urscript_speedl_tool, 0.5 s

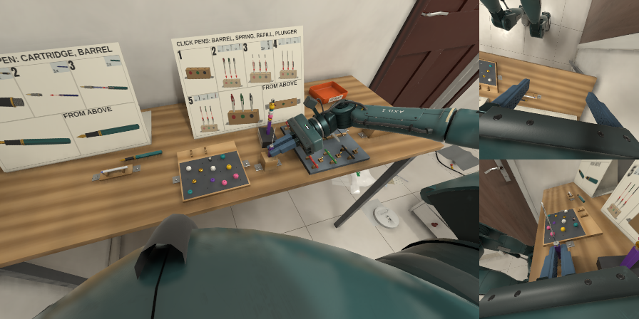R 94 410 370, -88 40 -26, -28 0 96, 9. L -428 191 93, 0 100 0, -96 0 -28, 110. Base. Head -16 51. Camera 478, 0 77 63, 100 0 0

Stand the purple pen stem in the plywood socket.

speedl(in_tool([-0.013, 0.000, 0.004, 0.00, 0.00, 0.00]), a=5) # right
rq_move(255) # right
speedl(in_tool([0.000, 0.000, 0.000, 0.00, 0.00, 0.00]), a=5) # left
rq_move(0) # left
set_base([0.000, 0.000, 0.000])
set_head([0.00, 0.00])
